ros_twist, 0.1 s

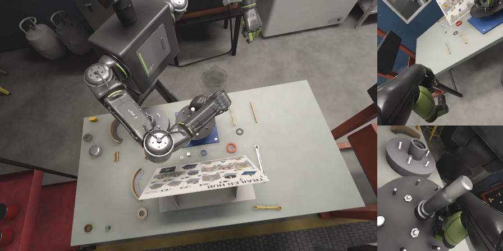R 307 -33 923, 1 -1 -100, -100 5 -1, 5, tips 18 32 108, 21 61 107, 6 43 69, -10 40 61, -21 40 55. L 318 403 1015, 1 1 -100, -76 65 0, 8, tips 18 -30 106, 18 -63 108, 7 -43 74, -10 -40 66, -22 -39 60. Base. Camera 580 -361 1761, -31 27 -91, 83 55 -11

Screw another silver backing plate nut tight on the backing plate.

right_twist: {linear: {x: 0.006, y: -0.005, z: -0.006}, angular: {x: 0.03, y: -0.09, z: 1.92}}
right_gripper: {position: 0.006}
right_thumb: {thumb_x: 0.006, thumb_y: 0.004, thumb_z: -0.010}
right_index: {index_x: 0.000, index_y: 0.000, index_z: 0.000}
right_middle: {middle_x: 0.000, middle_y: 0.000, middle_z: 0.000}
right_ring: {ring_x: 0.000, ring_y: 0.000, ring_z: 0.000}
right_little: {little_x: 0.000, little_y: 0.000, little_z: 0.000}
left_twist: {linear: {x: 0.002, y: 0.005, z: -0.002}, angular: {x: 0.00, y: 0.00, z: 0.00}}
left_gripper: {position: 0.007}
left_thumb: {thumb_x: 0.000, thumb_y: 0.000, thumb_z: 0.000}
left_index: {index_x: 0.000, index_y: 0.000, index_z: 0.000}
left_middle: {middle_x: 0.000, middle_y: 0.000, middle_z: 0.000}
left_ring: {ring_x: 0.000, ring_y: 0.000, ring_z: 0.000}
left_little: {little_x: 0.000, little_y: 0.000, little_z: 0.000}
cmd_vel: {linear: {x: 0.000, y: 0.000}, angular: {z: 0.00}}
